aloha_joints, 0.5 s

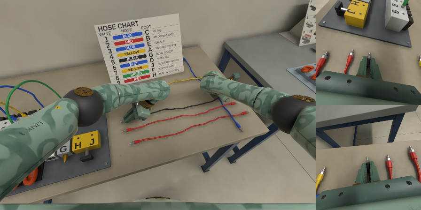R joints 64 22 -88 51 55 -93 -41, 607 -347 16, 31 -63 -71, -90 -43 0, 11. L joints 70 -7 -107 39 117 -132 27, 462 138 17, -20 68 -71, 96 28 0, 11. Torso joints 414. Base. Head 0 53. Camera 116 0 582, 60 0 -80, 0 -100 0
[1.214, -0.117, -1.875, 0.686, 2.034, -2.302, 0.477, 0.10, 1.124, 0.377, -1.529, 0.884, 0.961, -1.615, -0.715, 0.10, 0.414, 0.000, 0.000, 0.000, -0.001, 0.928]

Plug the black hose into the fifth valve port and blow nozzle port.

[1.293, -0.033, -1.846, 0.853, 2.099, -2.347, 0.520, 0.00, 1.144, 0.475, -1.486, 1.077, 1.015, -1.698, -0.685, 0.00, 0.414, 0.000, 0.000, -0.001, -0.002, 0.928]
